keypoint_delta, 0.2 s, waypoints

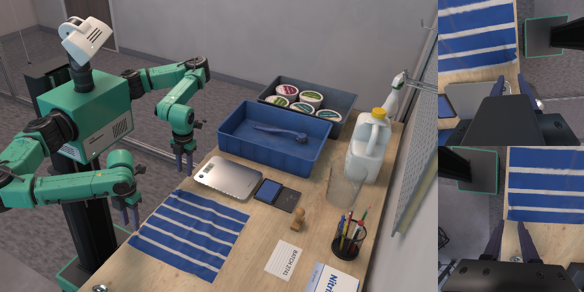R -241 829 708, 0 100 0, 87 0 -49, 30. L -100 829 953, 0 100 0, -87 0 49, 30. Camera 1807, 2 60 80, 100 -3 0

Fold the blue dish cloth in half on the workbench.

R499508500501499499501499500 L496508496500499501500499501
